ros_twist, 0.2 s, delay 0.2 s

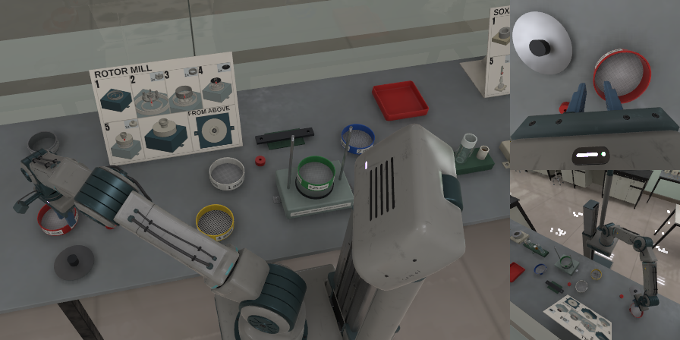R 528 -448 60, 0 1 -100, 66 -75 0, 30. Base. Camera 191 419 1238, -14 -61 -78, -98 22 0

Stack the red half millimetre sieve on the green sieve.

twist: {linear: {x: -0.002, y: 0.000, z: -0.049}, angular: {x: 0.00, y: 0.00, z: 0.00}}
gripper: {position: 0.030}
cmd_vel: {linear: {x: 0.000, y: 0.000}, angular: {z: 0.00}}
